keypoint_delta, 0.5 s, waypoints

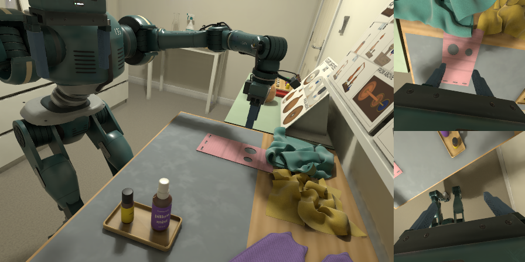R -208 136 457, 0 100 0, -56 0 -83, 110. L 207 290 659, -1 100 0, -39 0 -92, 62. Base. Camera 412, 6 47 88, 99 -14 0

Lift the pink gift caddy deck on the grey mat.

R500500500 L516578487514499516491500480 B500500500
